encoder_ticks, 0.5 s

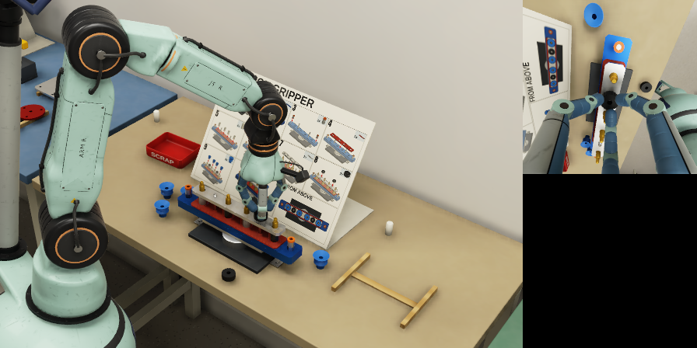R joints 17 -3 119 4 55 165, 335 -97 980, 0 1 -100, -100 7 0, 19, tips 0 -19 147, 16 9 146, -13 9 145. Torso joints 192. Base. Camera -428 -1112 1966, 49 65 -58, 81 -59 2
2238,2016,3397,2098,2669,3927,19,0,-19,147,16,9,146,-13,9,145,192,0,0,2048

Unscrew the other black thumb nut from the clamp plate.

2235,2023,3402,2093,2656,3403,23,0,-19,147,16,9,147,-20,10,148,191,0,0,2048
